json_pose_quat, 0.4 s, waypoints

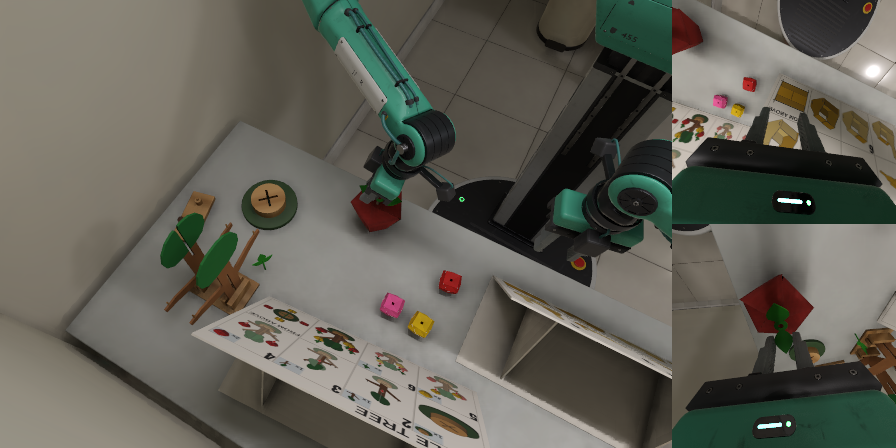R 403 -325 116, 8 -34 -94, 98 20 1, 26. L 385 -1 222, 3 -9 -100, -30 95 -9, 42. Base. Camera 826 -123 888, -38 -25 -89, -56 83 1
{"right": {"position": [0.403, -0.325, 0.116], "rotation": [0.141, 0.623, 0.762, -0.108], "gripper": 0.026}, "left": {"position": [0.385, -0.001, 0.222], "rotation": [0.007, -0.152, 0.987, -0.044], "gripper": 0.042}, "base": [0.000, 0.000, 0.000]}

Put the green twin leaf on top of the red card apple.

{"right": {"position": [0.403, -0.325, 0.114], "rotation": [0.139, 0.623, 0.762, -0.108], "gripper": 0.023}, "left": {"position": [0.385, -0.002, 0.222], "rotation": [0.008, -0.152, 0.987, -0.044]}}
